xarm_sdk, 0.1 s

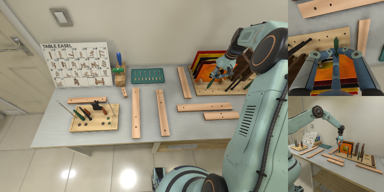R 581 -208 167, 0 0 -100, 57 82 0, 6, tips 0 -10 146, 11 6 146, -9 6 146. Base. Camera 40 213 742, 54 3 -84, 5 -100 0
arm.set_servo_cartesian([581.0, -208.1, 167.3, -180.0, 0.0, 145.2])
arm.set_gripper_position(35)
arm.move_thumb(0.0, -10.0, 146.0)
arm.move_index(10.5, 5.6, 146.1)
arm.move_middle(-9.3, 5.7, 146.3)
base.move(0.0, 0.0, 0.0)

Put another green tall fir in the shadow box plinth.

arm.set_servo_cartesian([581.4, -207.2, 169.2, -180.0, 0.0, 145.2])
arm.set_gripper_position(0)
arm.move_thumb(0.0, 4.7, 137.6)
arm.move_index(-8.3, -4.5, 133.3)
arm.move_middle(9.9, -5.5, 132.6)
base.move(0.0, -0.2, 0.0)
